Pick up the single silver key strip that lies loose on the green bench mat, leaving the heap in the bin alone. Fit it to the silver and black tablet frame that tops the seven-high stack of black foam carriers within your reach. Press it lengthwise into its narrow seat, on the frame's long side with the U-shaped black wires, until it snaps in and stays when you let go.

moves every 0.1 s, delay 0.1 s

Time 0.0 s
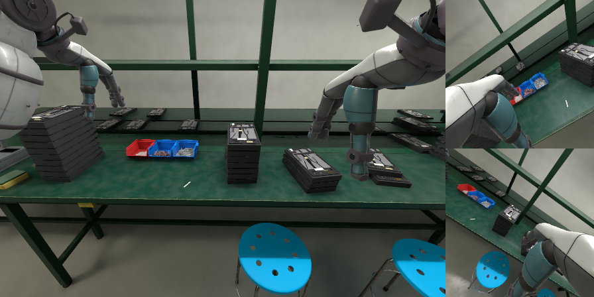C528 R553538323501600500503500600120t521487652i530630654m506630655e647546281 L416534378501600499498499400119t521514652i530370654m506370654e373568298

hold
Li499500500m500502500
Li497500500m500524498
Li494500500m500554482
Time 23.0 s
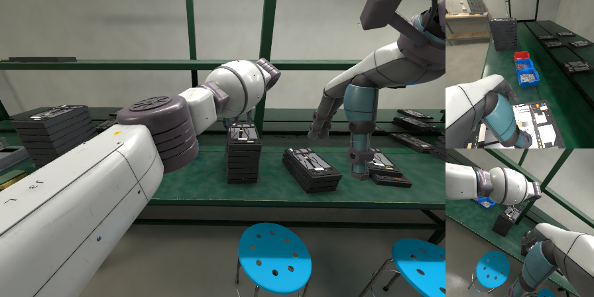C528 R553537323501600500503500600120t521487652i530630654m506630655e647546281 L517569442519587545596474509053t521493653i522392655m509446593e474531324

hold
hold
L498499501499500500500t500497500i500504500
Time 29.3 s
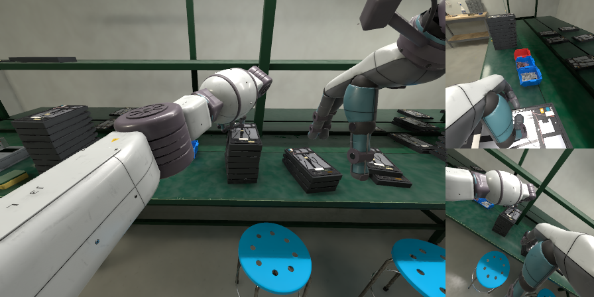C528 R553537323501600500503500600120t521487652i530630654m506630655e647546281 L512577443520589540596474509005t524460633i526424635m509446593e472534325

hold
Li500499501
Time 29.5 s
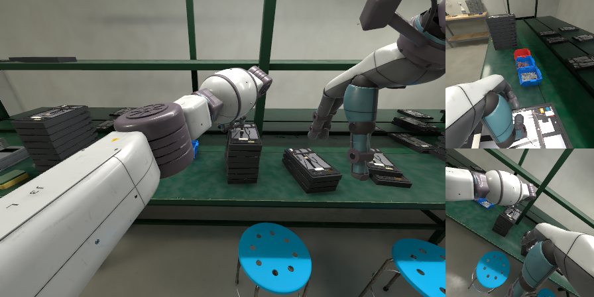C528 R553537323501600500503500600120t521487652i530630654m506630655e647546281 L512577443520589540596474509004t524460633i527425634m509446593e472534325

hold
hold
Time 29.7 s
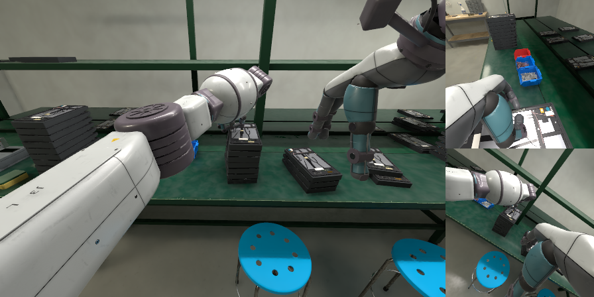C528 R553537323501600500503500600120t521487652i530630654m506630655e647546281 L512577443520589540596474509004t524460633i527425634m509446593e472534325

hold
Li500498501
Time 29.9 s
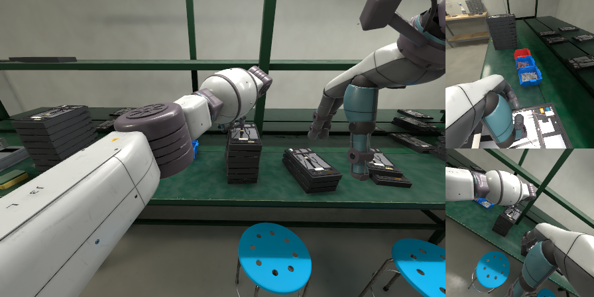C528 R553537323501600500503500600120t521487652i530630654m506630655e647546281 L512577443520589540596474510004t524460633i527425635m509446593e472534325

Li499498501
hold
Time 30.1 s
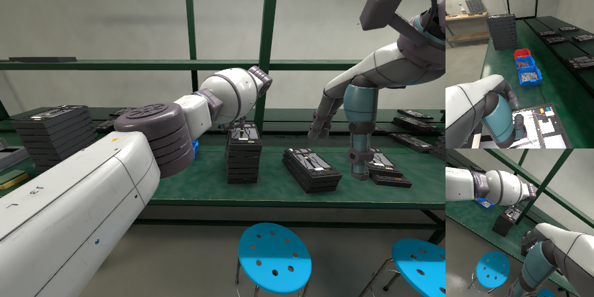C528 R553537323501600500503500600120t521487652i530630654m506630655e647546281 L512577443520589540596474510004t524460633i527424635m509446593e472534325

hold
Li500501500
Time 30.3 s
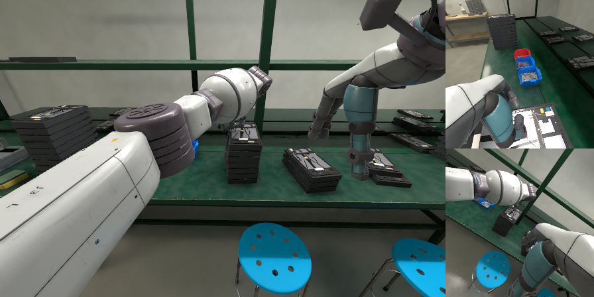C528 R553537323501600500503500600120t521487652i530630654m506630655e647546281 L512577443520589540596474510005t524460633i526423636m509446593e472534325

hold
hold
